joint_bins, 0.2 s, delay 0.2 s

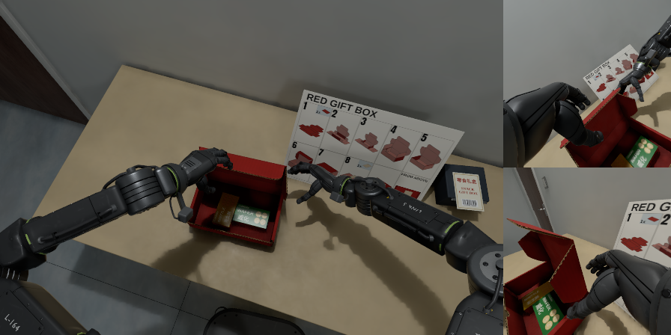R joints 89 30 -125 84 14 14 132, 551 -7 167, -30 68 -67, 91 41 0, 72, tips 12 -4 105, 17 81 105, 3 82 105, -11 82 103, -23 82 89. L joints 61 72 -60 130 65 -46 43, 476 170 320, 13 -34 -93, -90 36 -26, 50, tips 13 -8 104, 18 -71 106, 3 -71 105, -11 -71 102, -23 -72 92. Torso joints 785. Base. Camera 220 43 1027, 38 8 -92, 21 -98 0

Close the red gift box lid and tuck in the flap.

128 128 128 128 128 128 128 228 128 128 128 128 128 128 128 128 128 128 128 128 128 128 128 127 106 128 116 103 113 155 158 128 128 128 128 128 128 128 128 128 128 128 128 128 128 128 128 128 128 128
